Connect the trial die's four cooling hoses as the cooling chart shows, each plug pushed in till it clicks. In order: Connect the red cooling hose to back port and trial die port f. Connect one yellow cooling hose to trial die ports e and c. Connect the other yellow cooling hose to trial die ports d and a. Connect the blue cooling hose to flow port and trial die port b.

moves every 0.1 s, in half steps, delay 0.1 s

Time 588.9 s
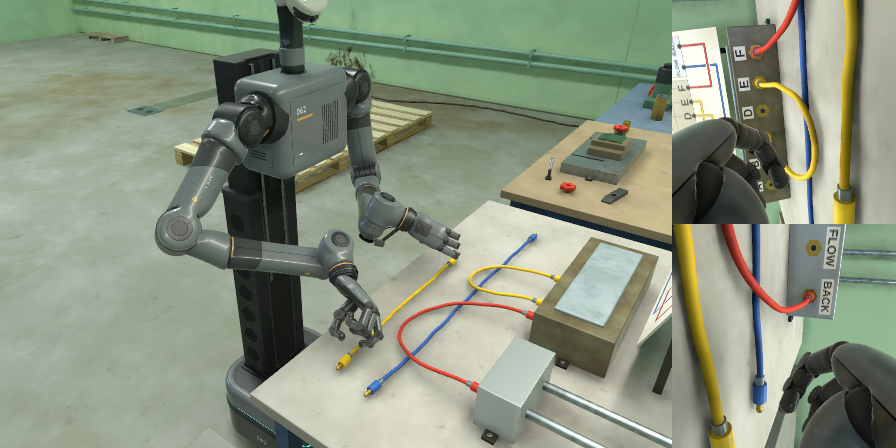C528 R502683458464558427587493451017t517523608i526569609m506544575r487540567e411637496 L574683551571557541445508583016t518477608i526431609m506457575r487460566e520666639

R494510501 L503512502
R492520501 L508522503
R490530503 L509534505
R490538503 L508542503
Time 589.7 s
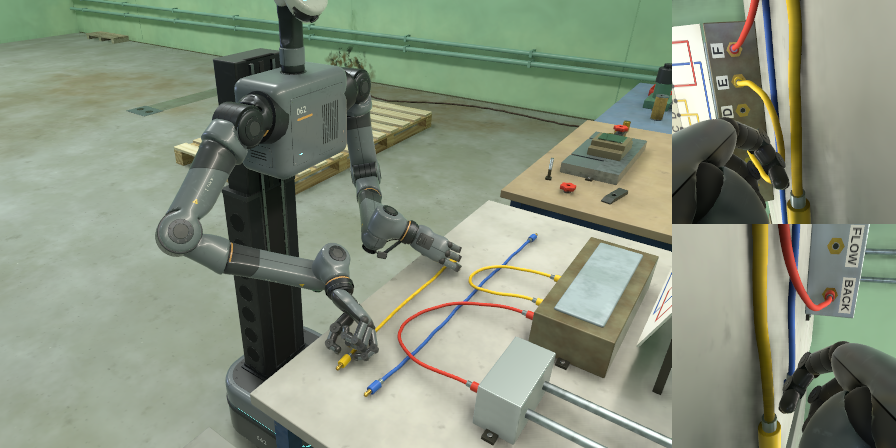C528 R499694458463558427587493451015t517524608i526568609m506544575r487540567e411640499 L576694552571557542445508583015t518475608i526432609m506457575r487460566e520666640

R500510500i500495500 L500510500i500505500
R499506502t500502500i500495500 Lt500498500i500505500
hold
Rt500502500i500495500 Lt500498500i500505500
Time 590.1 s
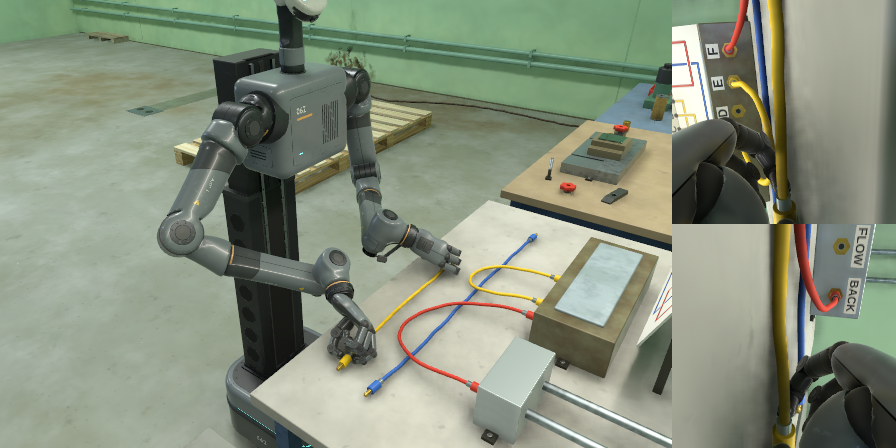C528 R499695458464558427587492451008t518529608i525562609m506544575r487540567e412640499 L576696552571557541445509583008t518471608i525438609m506457575r487460566e520666640

Rt500503499i500495500 Lt500497499i500505500
hold
Rt500501499i500498499 Lt500499499i500502499
Rt501505497i500494496m500500497r500500498 Lt501494497i500506496m500500497r500499498
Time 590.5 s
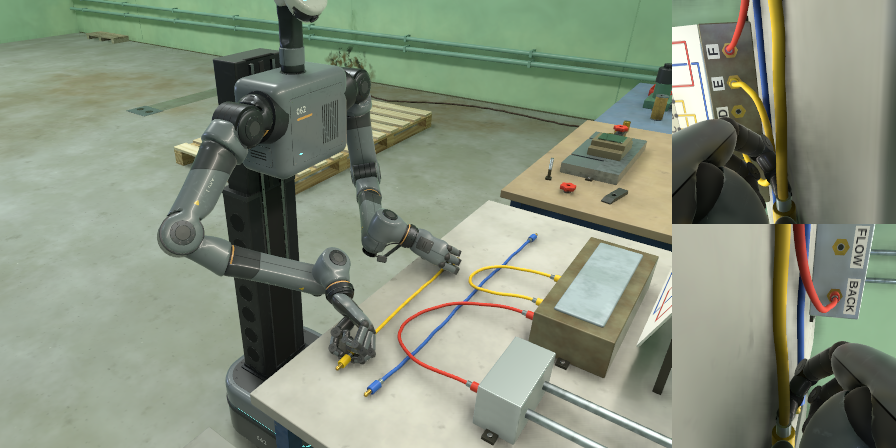C528 R500695458464558427587492451005t517530608i525559609m506544575r487540567e412640499 L576695552571557541445509583005t517470608i525440609m506457575r487460566e520666640

Rt501510495i499490494r500500497 Lt501490495i499511493r500500497
Rt502512495i499489494m500500497 Lt501489495m500500497
Rt502513495i499488494m500500497r500500497 Lt502487495i499512494m500500497r500500497
Rt503513495m500500497r500500497 Li499513494m500500497r500500497
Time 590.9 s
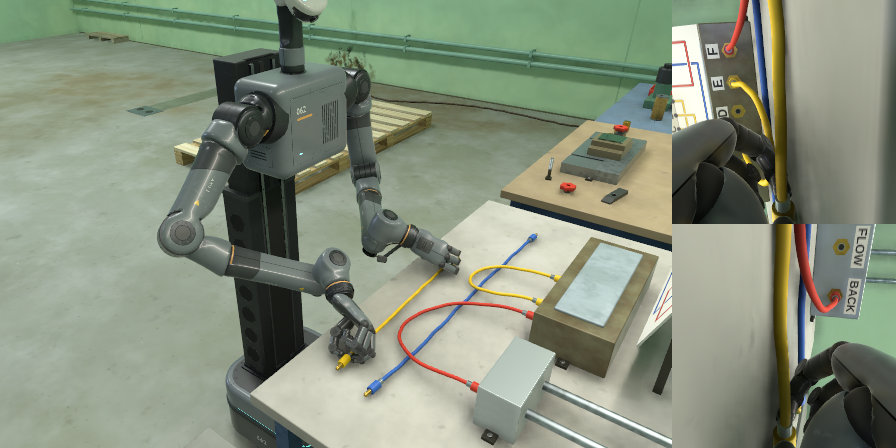C528 R500695458464558427587492451005t516530607i525559608m506544572r487540564e411640499 L576696552571557541445509583004t516469607i525440608m506457572r487460564e520666640

R497500500499498502500t503514494i499487493m500500497 L499502502503500500500t503487494m500500497
R499496502498498503500m500500497r500500497e501494493 L499496502504500498500i499513493m500500497r500500497
R509484505495496503500e507494491 L506488502504502495500
R525472510493492502500t503511496i499490495m500500497r500500497 L519478502504508495500m500500497r500499497
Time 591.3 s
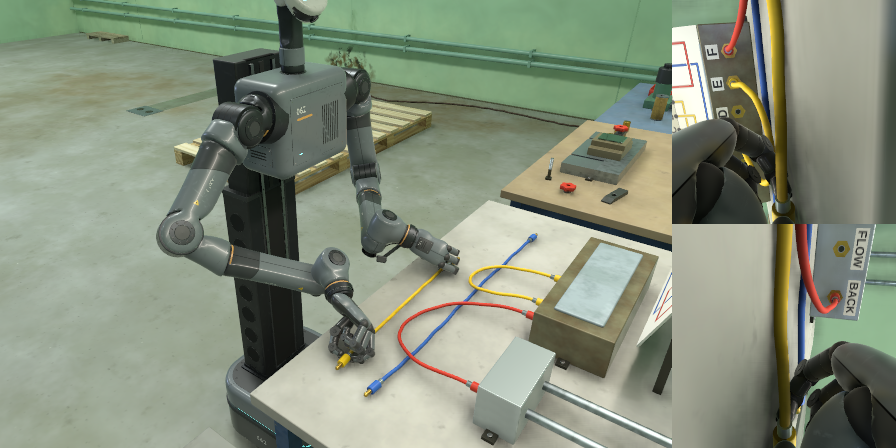C528 R500695458464556425588492452004t516531608i525559609m506544568r487540560e412639498 L576695552572556542445508583004t516469608i525441609m506456568r487460560e521666640

R546466516492484504500t503506498i499493497m500500497r500501497 L538476507504516495500t503492496i499509495m500500497
R565462521492476504500i499494497m500500497 L557480512504522495500t503495498i499506497m500500497r500499498
R580466525493470502500 L571482513502526497500m500499498r500499498e553478549
R587470528493466502500t502507497m500501498r500501499 L578484511501530498500t503493497i500507496r500499499e559472554
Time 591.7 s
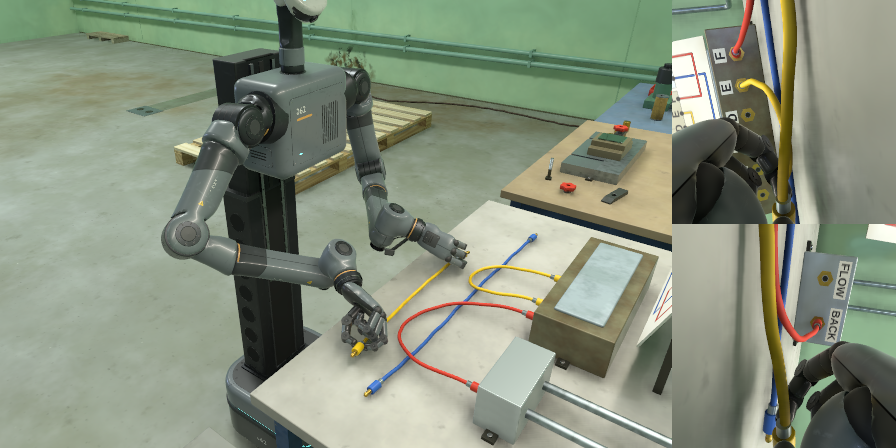C528 R511687462474551418594492466004t517530608i525559609m506544565r487541557e418640496 L585690553578552534457507590004t517469608i525441609m506456564r487459557e529663648

R590476531493466502500t502508496i499492495 L578484511500532500500t502491496i499509495m500499499r500499499
R592480532493466502500t502510495i499491494r500501499 L574486510499530502500t502490495i499510494
R592484535494464501500t503511495i499489494 L571486507499530502500t502488495i499511494
R591486536496466499500t503513494i499488493e548498487 L567486505500530500500t503487494i499512493
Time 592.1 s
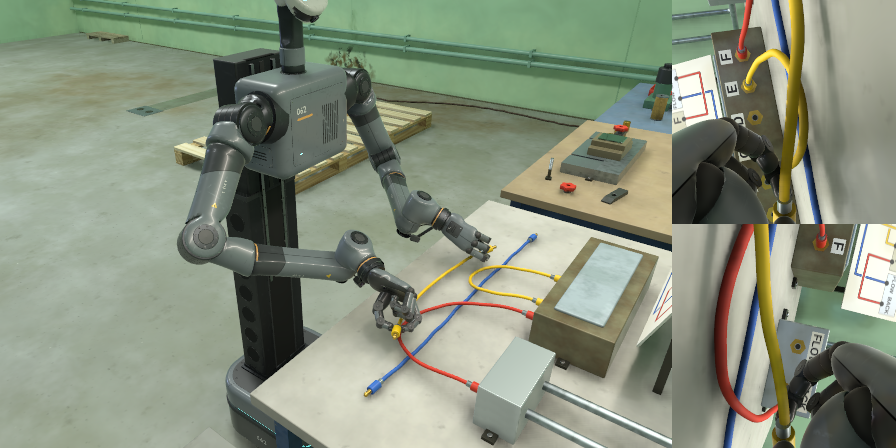C528 R533682468495546411599493491005t516530608i525559609m506545563r486542556e428641493 L603687555584552515478507597005t517469608i525441609m506455563r486457556e540656658

R590490538497466500500t504514493i499487492e551498487 L564490503501530498500t503486494i499513492
R590494541500466500500e552500493 L562494503500528500500
R589496542501468498500e552500495 L558494500498528499500
R588494544501468498500t504514494 L555496498498528499500
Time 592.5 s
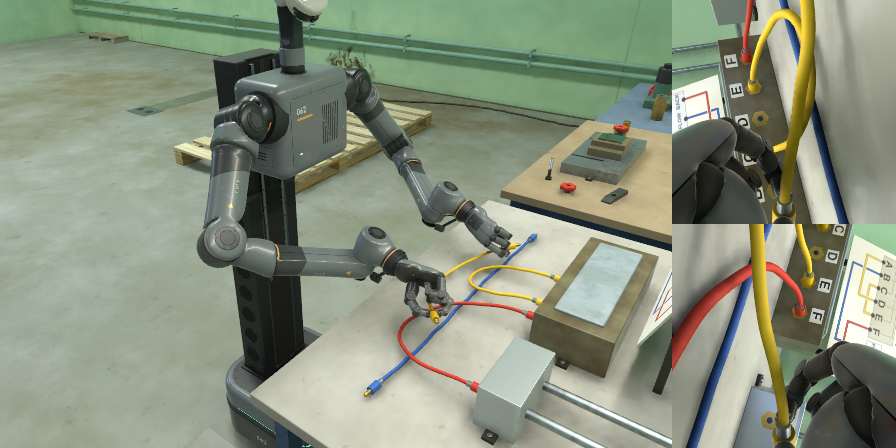C528 R554680477517544412598493516005t516530608i525558609m506545563r486543556e440641492 L617684554586551496500506600005t516469608i525441609m506455563r486457556e550647664

R588496547503468500500 L551498497499528502500
R588496547503470500500 L548500497500528503500
R587498548503470500500 L545502498500526503500
R587500548503470500500e563492504 L545502495500526503500t504488494i499512493
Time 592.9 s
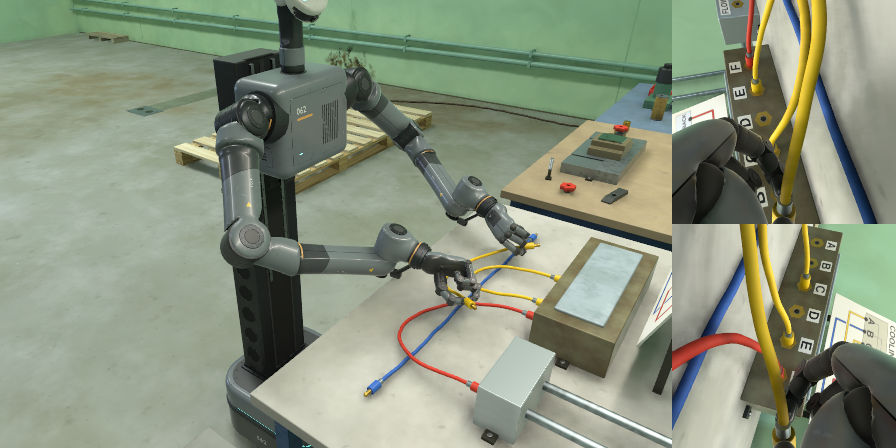C528 R574679487537545418592493538005t516530608i525558609m506545563r486543556e453642493 L628684553583552478521507597005t516469608i525441609m506455563r486457556e558640664

R585500550504470501500 L541502494500526503500t505486493i499513492
R584502551504470501500 L539500493500526503500
R583502553504470501500 L536500493500526503500t504489495i499510494
R582504555504472501500 L533498493500524503500
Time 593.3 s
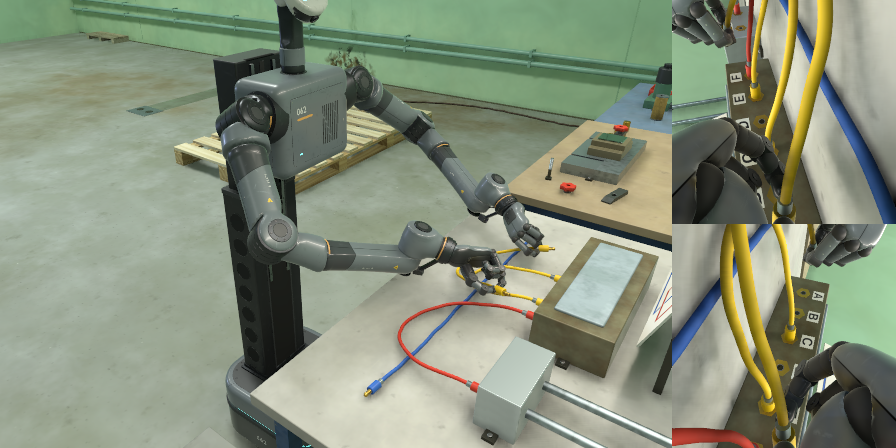C528 R594680498553546429582492557005t516530608i525558609m506545563r486543556e468640496 L637684551576553463540507591005t516469608i525441609m506455563r486457556e566633660

R577502551504474501500 L531498494500522503500t504488494i499512493
R568502546506476502500 L526498493500520503500t503491496i499509495
R551502535503482502500 L518498494499516502500t503494497i499506496
R533502523502488501500 L511498496500510500500
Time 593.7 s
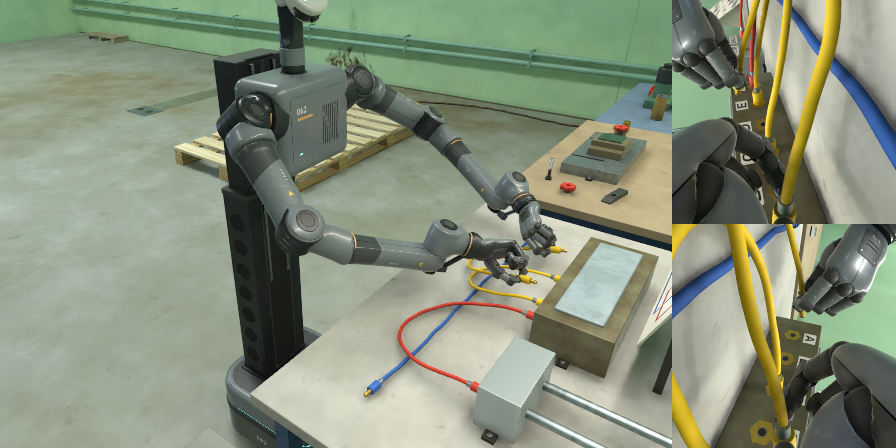C528 R610680509565549442570492571005t516530608i525558609m506545563r486543556e480638502 L643684549568554451554508584005t517469608i525441609m506455563r486457556e570630654

R516500512t504513494 L504498498
R505500504503498500500t504509496i499492495 L500498500500502500500
Rt504506497i500494496
hold
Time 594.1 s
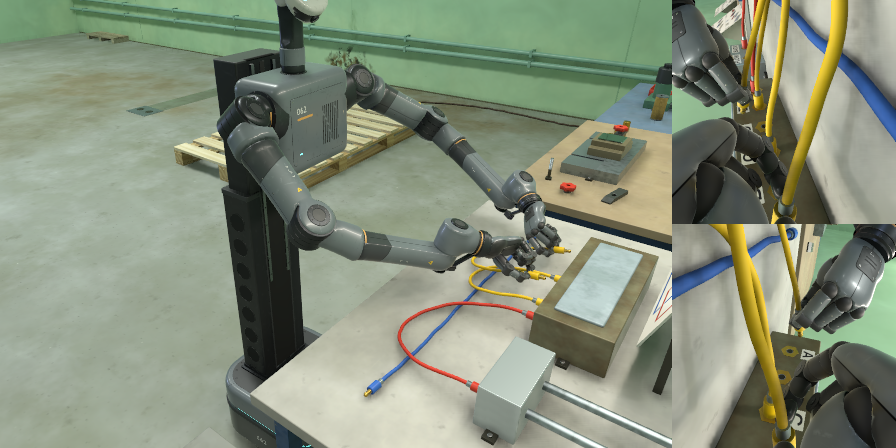C528 R614681512567550445567491573005t517530608i525558609m506545563r486543556e482638504 L644684549567554448557508582005t517470608i525442609m506455563r486457556e571629653

hold
R504500498502496504500 L503502492502504504500
R509504495504492508500 L507504488503508505500
R514512488507492511500t501508497 L514508483503508505500t502493497
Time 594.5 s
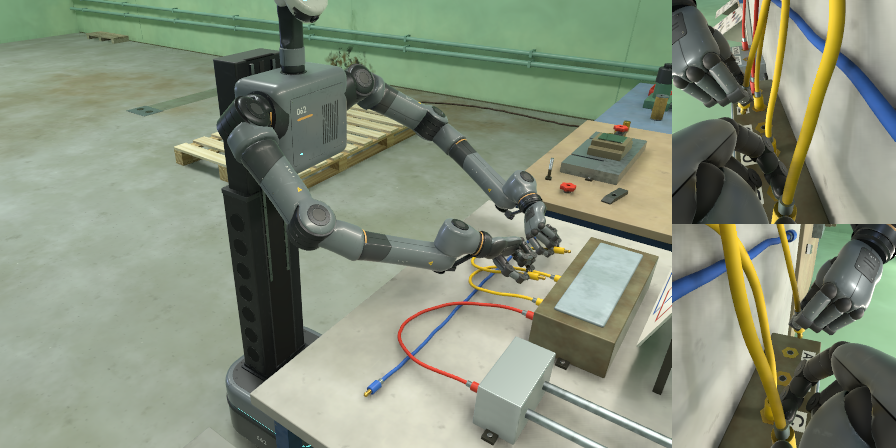C528 R614681512567551447566491575005t518530608i525558609m506545563r486543556e484635503 L644684548565555447559509581005t517470608i525442609m506455563r486457556e572628650

R516522487507492511500t501507497 L516516482502506504500
R514524488 L514514486502504501500
R512522492502498501500 L510508490
R508514493
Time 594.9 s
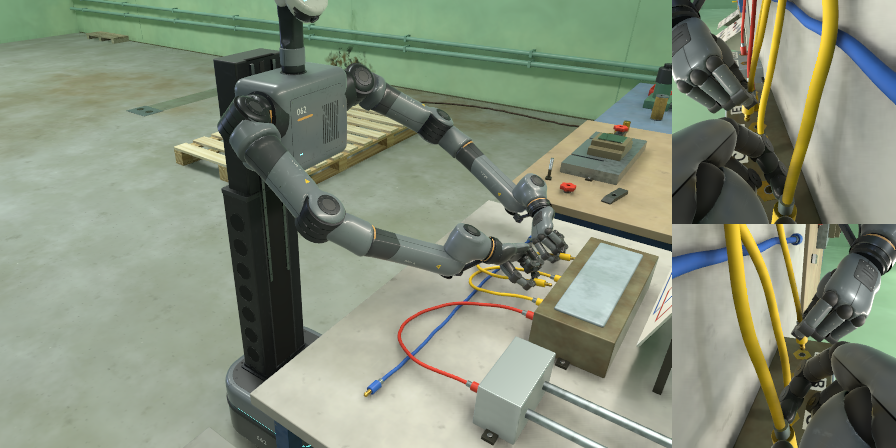C528 R618686509567557452563492578005t518530608i525558609m506545563r486543556e488634506 L647687544561557445562509578005t517470608i525442609m506455563r486457556e573629642

R507506495 L501498498
hold
hold
hold
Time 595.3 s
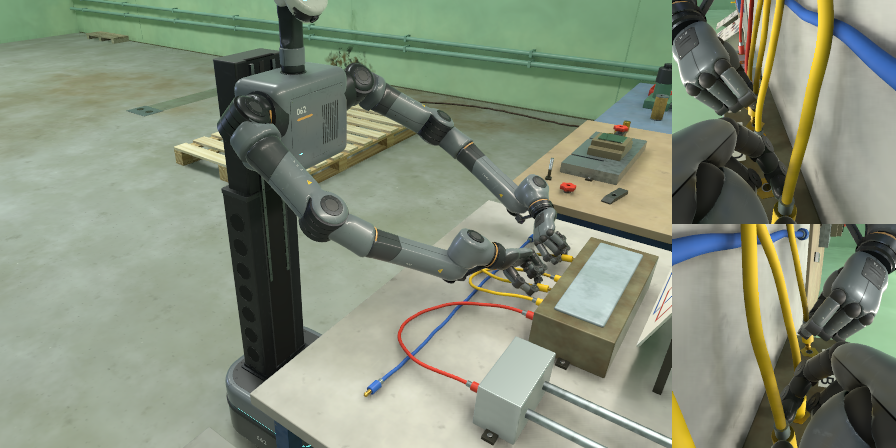C528 R619687508567557452562492578005t518530608i525558609m506545563r486543556e489635508 L648687544561557445562508578005t517470608i525442609m506455563r486457556e574629641

R504500498500502500500t502508497i499493496 L501498498t502492497i499507497
R507502495500504500500 L505498497500502500500i499507496
R508500496 L508500493
R509500495500502503500 L508500493502502501500
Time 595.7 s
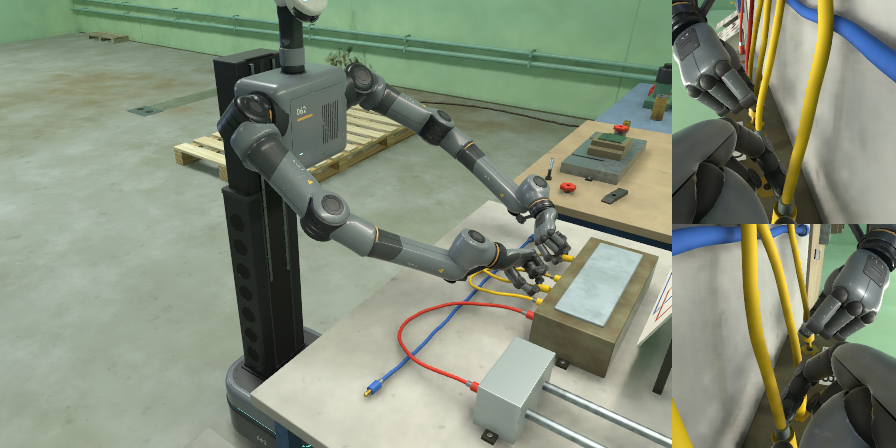C528 R620688508566557451564492577005t518530608i525558609m506545563r486543556e491635510 L649687543561557445562508578005t517470608i525442609m506455563r486457556e574629639

R508496493507498511500 L506496492508504509500
R503492492514494518500 L509492495513504516500
R506492487514496518500t501510496i499491495 L511492493513504513500t502490496i499509495
R510496485508498512500t501512495i499490494 L512494492508502509500t502488495i499510494
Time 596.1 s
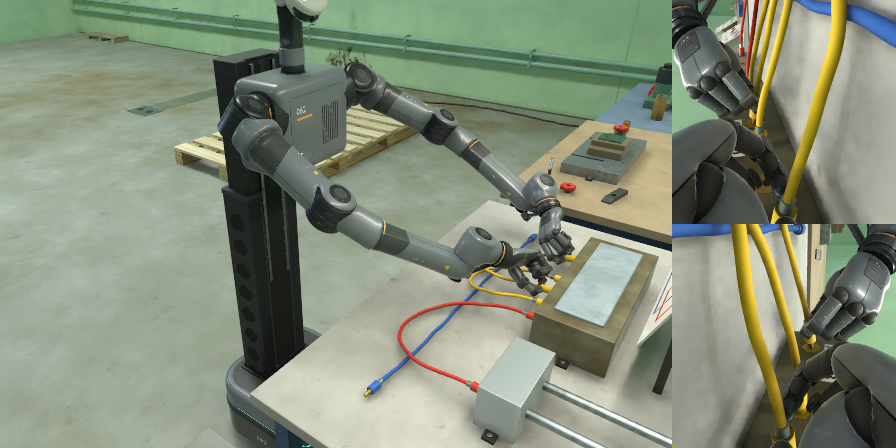C528 R621687507562566457562492578005t518530608i525558609m506545563r486543556e496624506 L650686543555565447564508576005t518470608i525442609m506455563r486457556e576625633

R507498488503500505500t502513494i499488493 Lt502487494i499512493
Rt502515494i499487492 L508498493502500501500t503485493i499513492
Rt503517493i499485491 Lt503483492i499514491
R504500495t503517492i499485490 L502500497i499515491
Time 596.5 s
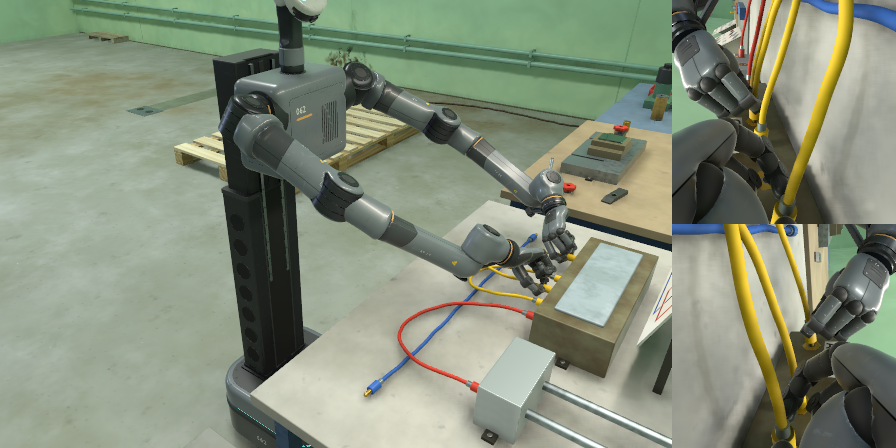C528 R622686506560569459562492578005t518530608i525558609m506545563r486543556e498622507 L651686542552568449564508576005t518470608i525442608m506455563r486457556e576624630

hold
hold
R505500494497498498500t504520490i499482488 L505500494503498505500t504480490i499517489
R508500493497496495500t504526486i498478484 L508498493507496508500t505474486i498522484
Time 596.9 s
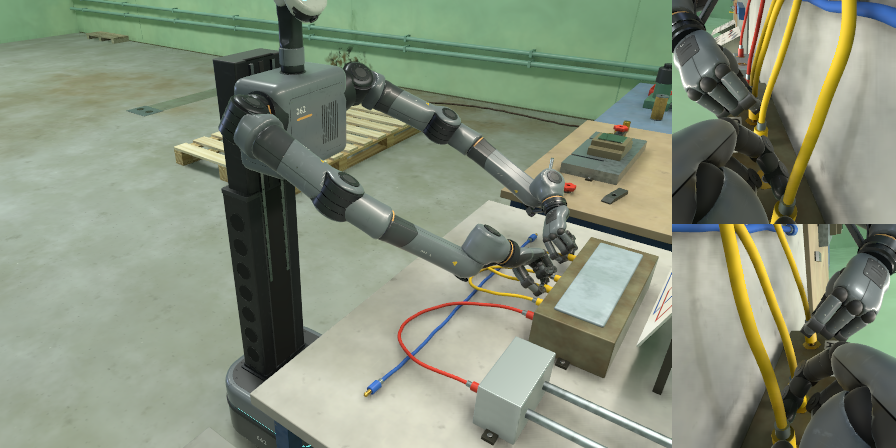C528 R622686506560569459562493578005t518530608i525558609m506545563r486543556e498623507 L651686542552568449564508576005t517470608i525442608m506455563r486457556e576623629

R510502490t504526485i498477483 L510498490506496505500t505474485i498523483
R513502487498498499500t504528484i498476482 L514500488t505473484
R517502485498500499500 L517502485
R519502482 L518502484t506473484
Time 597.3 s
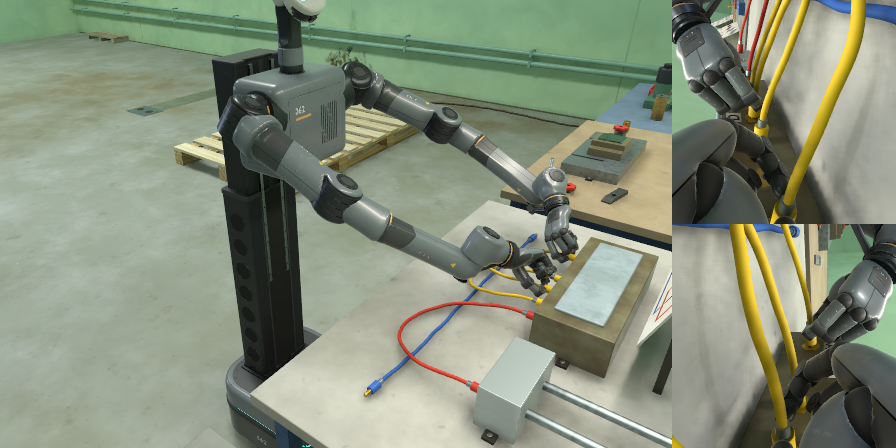C528 R622686506562567459560492579005t518530608i525558609m506545563r486543556e498625510 L651685542551572452563507578005t517470608i525442608m506455563r486457556e576623625

R522502482493500505500 L521502483507500495500t504473484
R523504480486500512500 L521504481513500490500
R523504480483500512500 L518504484516498487500
R522500482483502512500 L518502484514498488500
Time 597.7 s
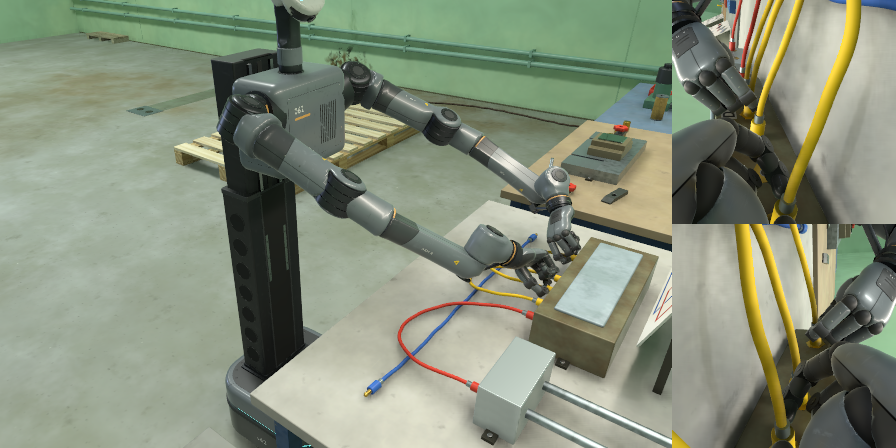C528 R623687505559567455560500580005t518530608i525558609m506545563r486543556e502621513 L653685541554572457563499578005t518469607i525441609m506455563r486457556e577621624

R521500481490502510500 L520502485509500492500
hold
hold
R514502483t502522489i499481488 L517504488t503479489i499519488
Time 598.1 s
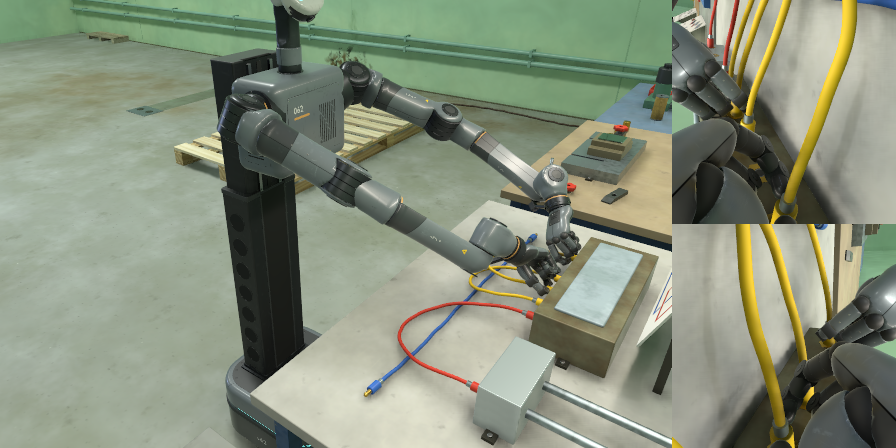C528 R624687505556567451561508579006t519529608i525558609m506545563r486543556e505619515 L653685541558572461562492578005t518469608i525441609m506455563r486457556e578620624

R508502486t500508497i499493497 L512504492t501492497i500507497
R503502492t500499500i500501500 L507504495t500501500i500500501
R498502496t500498500 L503504500t500502500i500499500
R495502496t500497500i500502500 L500502500t500503500i500498500
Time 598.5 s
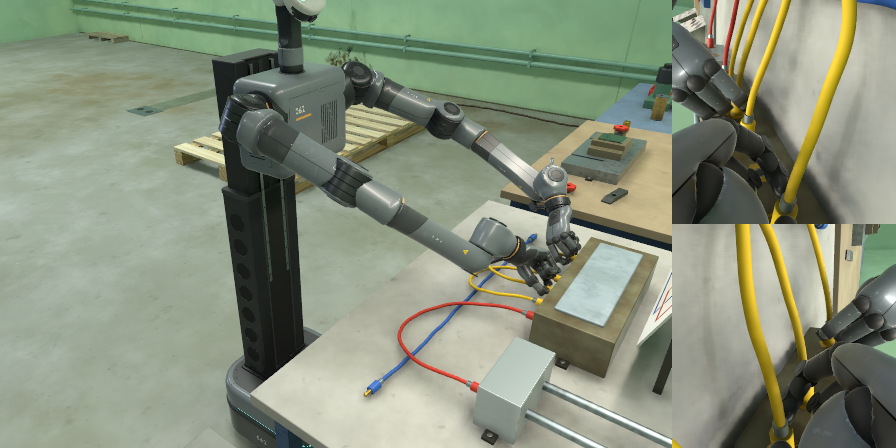C528 R624686505556567450561508579006t519529608i525558609m506545563r486543556e503616510 L653685541558571461562492578006t518470607i525441609m506455563r486457556e579619628

R494500498t500497500i500502500 L499500502t500503500i500497499
R494492501t500495500i501507500m500499502r500499502 L495492503t500506501i501493500m500500502r500501502
R493482499t499495500i501510500m500499506r500499505 L493482505t500506500i501491500m500501506r500501505
R482472494501502496500t499498500i501510500r500497506 L494472511496498499500t500503500i501493500m500502507r500502508
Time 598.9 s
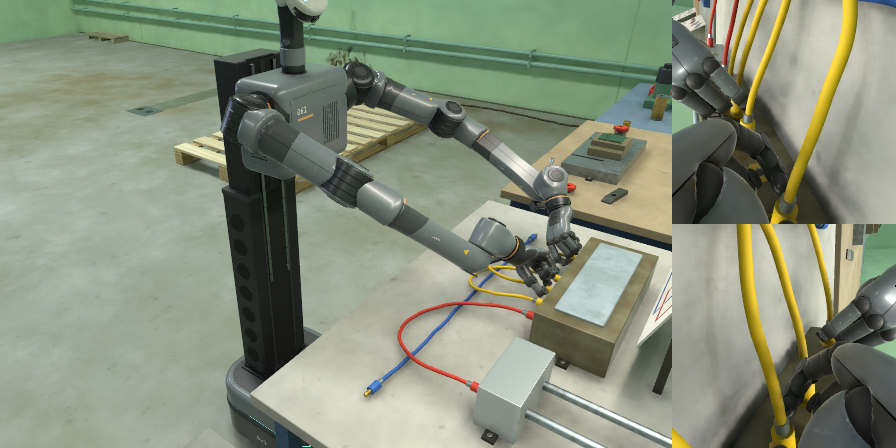C528 R623685505555567450561508579013t519525608i525564609m506545564r487542557e503613507 L652685541558572461562492578013t518475608i526436609m506455564r487458557e579617630

R468468485503506492500i500504500m500500506r500498506 L491466518493494499500i500497500m500501507
R450468473508508486500m500500506r500499505 L485468529486488499500m500500506r500501505
R434470461511512480500i500498500m500500505r500500504 L480472535480484497500r500500503
R421476448510516475500m500500504e388552432 L478480541475480496500
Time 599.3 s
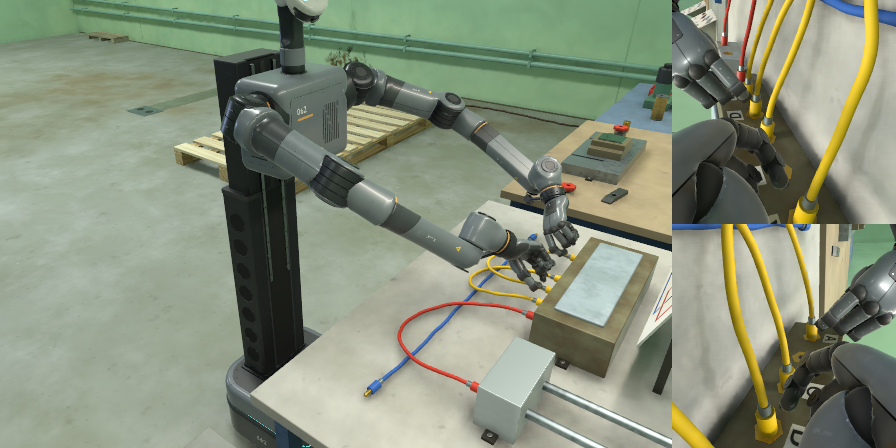C528 R614679501558564450565500576017t518523608i526570609m506544572r487540564e489612492 L650678546561568460557497582017t518477608i526431609m506457573r487460565e579615646

R416478441511518473500r500500502e376574453 L478484544474478494500m500500501
R414482437512520472500e371590477 L481488546474478494500m500500501r500500501
R416484439511522473500e376592499 L485488544474476494500
R415490443507524478500e390574510 L489492540478472495500
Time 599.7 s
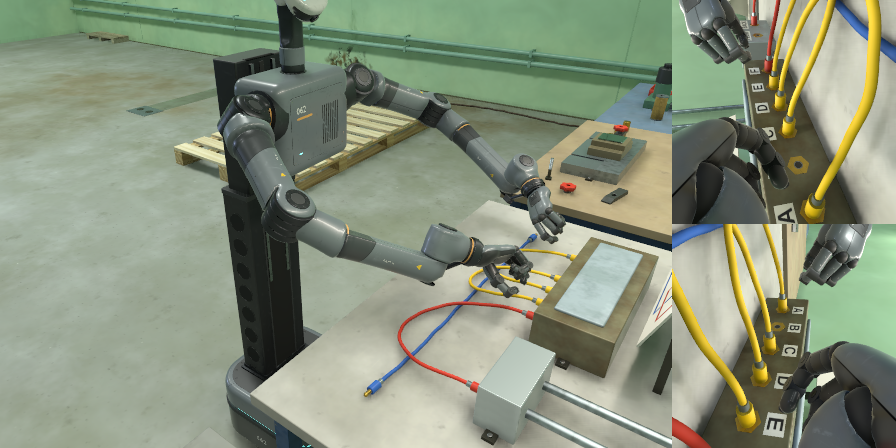C528 R596673488562556446574481565016t518524608i526569609m506544575r487540567e463628485 L646674555570558459543512589017t518477608i526431609m506457575r487460566e569625663

R416496451504528482500e406550512 L494498533484470498500
R420504462503532490500e423528508 L499502527488466498500
R421510471501534496500e436514503 L504506521492464501500
R421512473500536497500e443508504 L506508518494462501500
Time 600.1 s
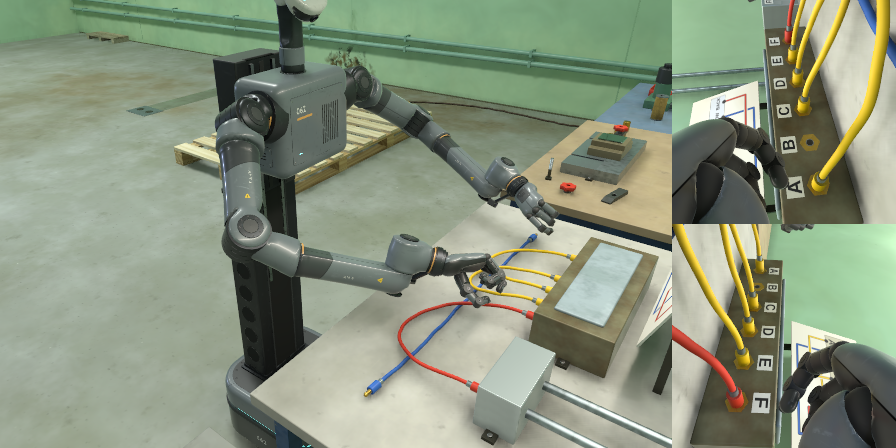C528 R578672478555552435583471547016t518524608i526569609m506544575r487540567e445635486 L645673562579553470521522595017t518477608i526431609m506456575r487460567e559637667

R420512475500538497500e448510507 L505508517496462502500
R420512475500538497500e451510510 L505508517495462503500
R420514472501538498500 L505508517496462502500
R422516466502538501500 L500508516499464502500
